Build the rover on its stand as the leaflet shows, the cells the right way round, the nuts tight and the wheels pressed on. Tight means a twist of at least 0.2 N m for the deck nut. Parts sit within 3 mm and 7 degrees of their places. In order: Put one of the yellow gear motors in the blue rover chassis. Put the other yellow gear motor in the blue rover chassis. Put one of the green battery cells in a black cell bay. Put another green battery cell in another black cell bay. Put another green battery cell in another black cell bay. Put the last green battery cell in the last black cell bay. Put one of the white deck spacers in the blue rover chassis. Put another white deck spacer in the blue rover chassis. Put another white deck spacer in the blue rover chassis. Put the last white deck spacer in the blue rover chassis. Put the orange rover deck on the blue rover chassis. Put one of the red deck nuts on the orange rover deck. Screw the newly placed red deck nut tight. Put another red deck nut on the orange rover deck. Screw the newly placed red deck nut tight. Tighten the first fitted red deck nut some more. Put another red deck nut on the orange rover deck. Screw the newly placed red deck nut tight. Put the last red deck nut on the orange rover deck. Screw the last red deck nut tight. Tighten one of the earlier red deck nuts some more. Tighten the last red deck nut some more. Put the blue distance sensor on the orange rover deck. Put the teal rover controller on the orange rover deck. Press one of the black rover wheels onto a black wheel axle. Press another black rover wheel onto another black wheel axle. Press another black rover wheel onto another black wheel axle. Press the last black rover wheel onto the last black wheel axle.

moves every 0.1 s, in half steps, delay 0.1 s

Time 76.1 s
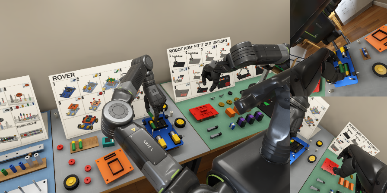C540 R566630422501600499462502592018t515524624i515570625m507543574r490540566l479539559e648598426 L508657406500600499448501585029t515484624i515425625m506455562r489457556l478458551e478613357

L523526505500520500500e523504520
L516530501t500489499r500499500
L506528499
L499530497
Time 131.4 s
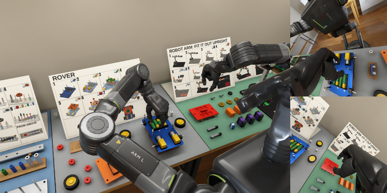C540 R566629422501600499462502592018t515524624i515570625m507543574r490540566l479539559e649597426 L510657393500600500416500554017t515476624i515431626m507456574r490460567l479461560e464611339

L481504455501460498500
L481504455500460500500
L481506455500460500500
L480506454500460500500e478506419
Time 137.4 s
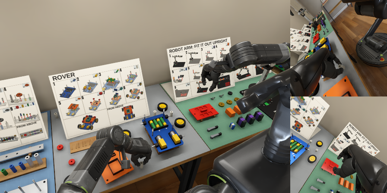C540 R565629421501600499462502592018t515524624i515570625m507543574r490540566l479539559e649597426 L496681363500600500408500461002t515466624i517443626m507456568r490460560l479460554e453625282

L503464502
L503454507m500500497l500499498
L501440513m500500497r499499498
L504432517
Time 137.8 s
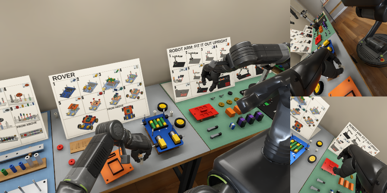C540 R565629421501600499462502592018t515524624i515570625m507543574r490540566l479539559e649597426 L496674363500600500408500461002t515466624i516443626m507456565r490459558l479460552e453623282

L508432524
L516438531m500499499r500498499l500499499e500468538
L521448545
L524456556
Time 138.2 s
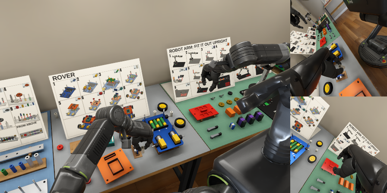C540 R565629421501600499462502592018t515524624i515570625m507543574r490540566l479539559e649597426 L498662369500600500408500461002t515466624i516443626m507455563r490458556l478459551e453619287

L527462565
L528468568e508464574
L526476564
L521484556
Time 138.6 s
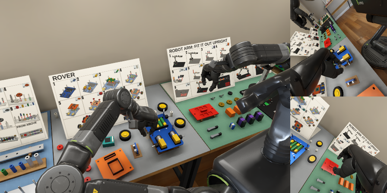C540 R565630422501600499462502592018t515524624i515570625m507543574r490540566l479539559e648597426 L503655381500600500408500462003t515466624i516443626m507455563r490457556l478458551e453612301

L520494543
L518504535
L513510527
L510512521
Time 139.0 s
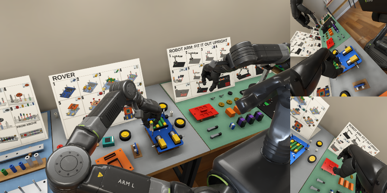C540 R565629422501600499462501592018t515524624i515570625m507543574r490540566l479539559e648597426 L506654390500600500408500461003t515466624i516443626m507455563r490457556l478458551e455609311

L508510514
L505506508
L502500504
hold
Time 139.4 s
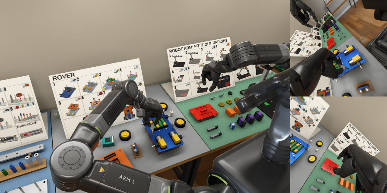C540 R565629422501600499462501592018t515524624i515570625m507543574r490540566l479539559e648597426 L507656393500600500408500461003t515466624i516443626m507455563r490457556l478458551e455610315

hold
Lt503490497
hold
hold
L503500499
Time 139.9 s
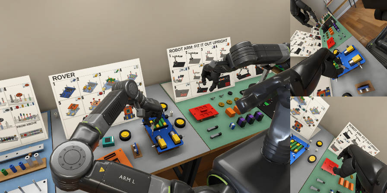C540 R565629422501600499462501592018t515524624i515570625m507543574r490540566l479539559e648597426 L507656393500600500408500461002t516466624i516443626m507455563r490457556l478458551e455610315

L504500500
L506502502
L506502502502500501500
L504502500t500491497
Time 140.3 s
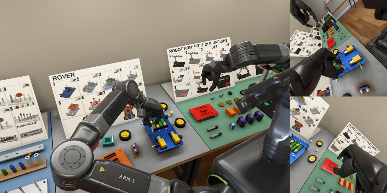C540 R565629422501600499462502592018t515524624i515570625m507543574r490540566l479539559e648597426 L508657394500600500408500461002t517466624i516443626m507455563r490457556l478458551e456610315

L503502499
L503500499
L503500499
hold
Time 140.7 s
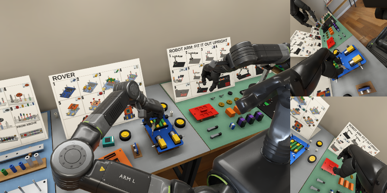C540 R565629422501600499462502592018t515524624i515570625m507543574r490540566l479539559e648597426 L508657394500600501408500461002t516466624i516443626m507455563r490457556l478458551e456610316

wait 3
L502498497
hold
L501500498
L500502500
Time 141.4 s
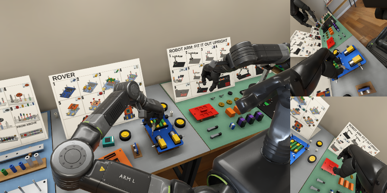C540 R565629422501600499462502592018t515524624i515570625m507543574r490540566l479539559e648597426 L508658394500600501408500461002t516466624i516443626m507455563r490457556l478458551e456610316

L498506499
L499506497
L499508497503500499500
L502508497
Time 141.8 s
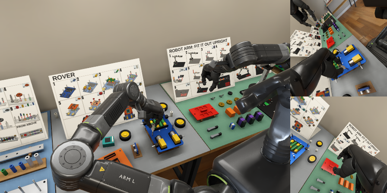C540 R565629422501600499462502592018t515524624i515570625m507543574r490540566l479539559e648597426 L508659394500600501408500461002t516466624i516443626m507455563r490457556l478458551e455611315

L502510497504500498500
L504510498e499500497
L501514498503500499500
L502516497
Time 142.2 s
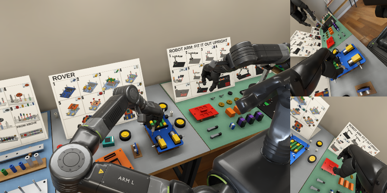C540 R565629422501600499462502592018t515524624i515570625m507543574r490540566l479539559e648597426 L508661394501600503408502461002t516466624i516443626m507455563r490457556l478458551e455612314

L502522497
L502520501
L502520501
L503516499
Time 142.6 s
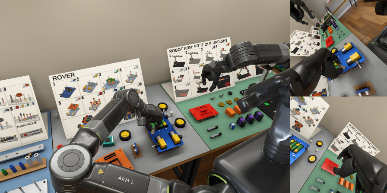C540 R565629422501600499462502592018t515524624i515570625m507543574r490540566l479539559e649597426 L508665394501600504408502461002t516466624i516443626m507455563r490457556l478458551e455613314

L502512497
L501506498
L501502498
hold
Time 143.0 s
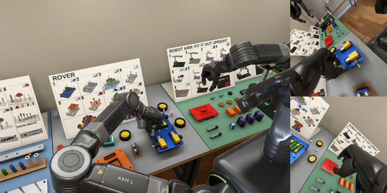C540 R565629421501600499462502592018t515524624i515570625m507543574r490540566l479539559e649597426 L508668394501600504408502461003t516467624i516443626m507455563r490457556l478458551e454614314

hold
L501500498
hold
L501502498
L503502499
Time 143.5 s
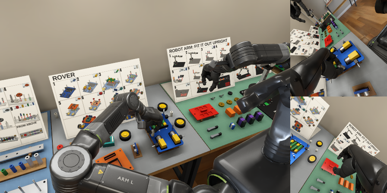C540 R565629422501600499462501592018t515524624i515570625m507543574r490540566l479539559e649597425 L508668394501600504408502461003t516467624i516443626m507455563r490457556l478458551e454615314

Lt503491498
hold
hold
Lt500495499i500504499
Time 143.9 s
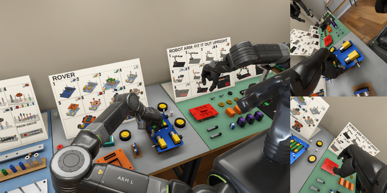C540 R565629422501600499462502592018t515524624i515570625m507543574r490540566l479539559e649597426 L508669394501600504408502461003t517467624i516443626m507455563r490457556l478458551e454615315

Lt499500500i500500501
Lt499501500i500499500
Lt500502499i500499499
Lt500502499i500498499
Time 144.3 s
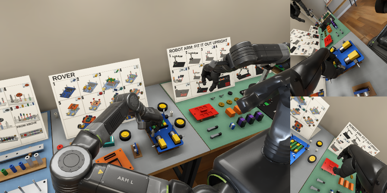C540 R565629421501600499462501592018t515524624i515570625m507543574r490540566l479539559e649597426 L508669394501600504408502461005t516468625i516442626m507455563r490457556l478458551e454615315

Lt500503500i500497500
Lt499508500i499490500m500501504r500501504l500501503
Lt499506500
Lt499503500i499493500m500501508r500502507l501502506
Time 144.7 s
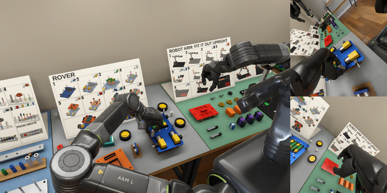C540 R565629422501600499462502592018t515524624i515570625m507543574r490540566l479539559e649597426 L508669394501600504408502461010t516472624i516438626m507455563r490457556l478458551e454615315

Lm500500505l500501504
Lm499500504r500500503l500500503
Lm499500502r500500502l500500502
Lm500500502r500500502
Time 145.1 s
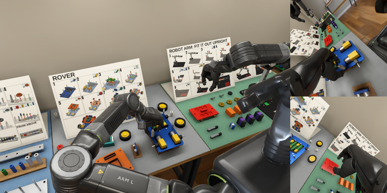C540 R565629422501600499462502592018t515524624i515570625m507543574r490540566l479539559e649597426 L508669394501600504408502461016t515475624i515431626m506456571r490459563l478460557e454615315

Lm500500502
Lm500500502r500500502l501500501
Lm500500502r500501501
L501494498
L501490498l500501501
L501480498
L501472498497500501500
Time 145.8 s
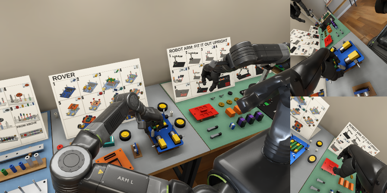C540 R565629422501600499462502592018t515524624i515570625m507543574r490540566l479539559e649597426 L508668394501600504408502461016t515475624i515431626m506456574r490460566l479461559e454615315

L499464497
L498462496497500501500e503480502
L490458494497498501500
L482458491497492501500
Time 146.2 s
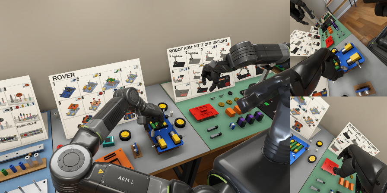C540 R565629422501600499462502592018t515524624i515570625m507543574r490540566l479539559e649597425 L508663393501600502408501461016t515475624i515431626m506456574r490460566l479461560e455612314

L467456484497482501500
L457454478498474499500
L451454473500472500500
L451456476500474500500e499490450
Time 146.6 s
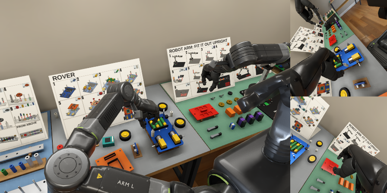C540 R566629422501600499462502592018t515524624i515570625m507543574r490540566l479539559e649597425 L503655391500600501411500454016t515475624i515431626m506456574r490460566l479461560e454610309

L464468482499480502500
L479480489499488502500
L492490495500494500500
hold
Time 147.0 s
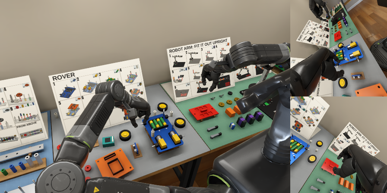C540 R565629421501600499462502592018t515524624i515570625m507543574r490540566l479539559e649597426 L494648387500600500420500440016t515475624i515431626m506456574r490460566l479461560e454609301

hold
hold
R494508501t500501500i500498500 L498496496499496502500
R486518508t501506499i501493499m499500498r500500499l500501499 L491496492499490502500
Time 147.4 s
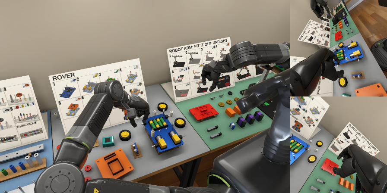C540 R565629422501600499462501592018t515524624i515570625m507543574r490540566l479539559e649597426 L494648387501600501421501439016t515475624i515431626m506456574r490460566l479461560e454609300

R468534517t500501500i500498500m499500500r500500501l500501500 L478492486500480500500
R453544525i500501500 L470490481500472500500
R442552527r500500501 L462488478502468501500
R442558527 L458490476500466500500
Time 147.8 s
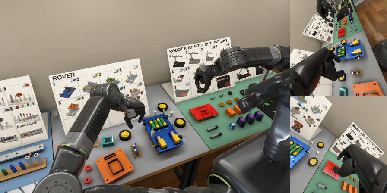C540 R558637425501600498462502592015t515525624i515567625m506543574r490540566l478540559e644599428 L489647384500600500430500428016t515475624i515431626m506456574r490460566l479461560e454610295

R441558529 L457488475500464500500
R445558531 L458486473500464500500
R442558532e449524510 L460486474502464501500
R441560529 L461488475500464500500e506510461
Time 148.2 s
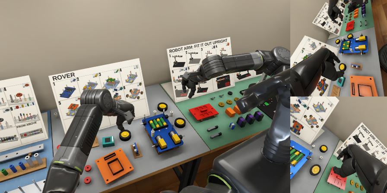C540 R546648431501600498462502592016t515525624i515568625m506544574r490540566l478540559e634605431 L480645380500600501449501414016t515475624i515431626m506456574r490460566l479461560e454613286

R447558523 L460488477500464500500
R460554517 L459484479499466502500
R475552510 L459488479499466502500
R481548507 L462486481499468502500
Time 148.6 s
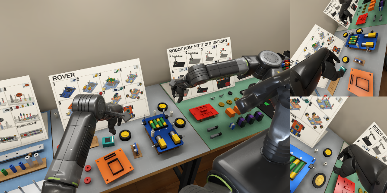C540 R536660436501600498462502592016t515525624i515568625m506544574r490540566l478540559e624610432 L471643375500600501472501404016t515475624i515431626m506456574r490460566l479461560e455615279

R489546502 L474488486500476500500
R494544498 L485492490500484500500
R498544496 L496496495
R499542497
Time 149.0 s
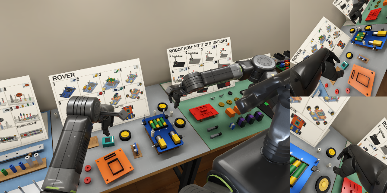C540 R534669436501600499462502592016t515525624i515568625m506544574r490540566l478540559e621615433 L466641373500600501487501401016t515475624i515431626m506456574r490460566l479461560e456617275

R499532497 L503498499
R499520497
hold
hold
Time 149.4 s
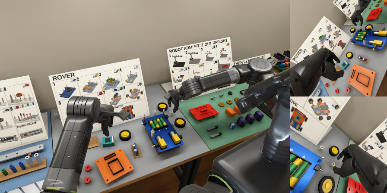C540 R533676436501600499462502592016t515525624i515568625m506544574r490540566l478540559e620619434 L465641373500600501487501401016t515475624i515431626m506456574r490460566l479461560e456617275

hold
R503502499
R501506498500502500500e496496500
R502514497
R502516497
